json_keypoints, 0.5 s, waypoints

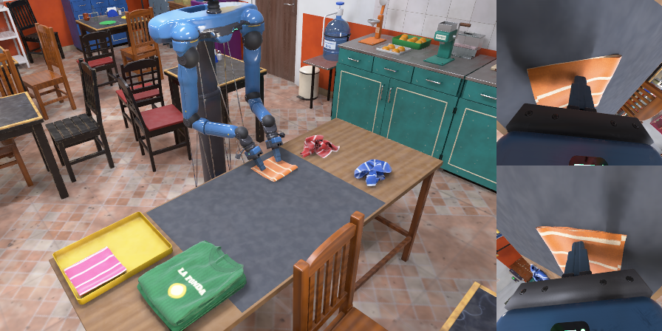R 468 -66 822, 55 18 -82, -83 0 -56, 0. L 468 54 824, 55 -17 -82, 83 0 56, 0. Base. Camera 1738 -1190 1981, -65 52 -56, 65 76 -3
{"right": {"points": [402.2, -86.9, 920.3, 476.4, -65.8, 827.9, 459.8, -65.8, 816.7]}, "left": {"points": [401.6, 74.7, 921.4, 476.2, 53.9, 829.2, 459.6, 53.9, 818.0]}, "base": [0.0, 0.0, 0.000]}

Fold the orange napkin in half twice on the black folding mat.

{"right": {"points": [400.8, -86.7, 911.2, 475.3, -65.8, 818.9, 458.7, -65.7, 807.8]}, "left": {"points": [400.1, 75.5, 911.4, 474.8, 54.8, 819.3, 458.3, 54.8, 808.1]}, "base": [-0.2, 0.0, 0.000]}
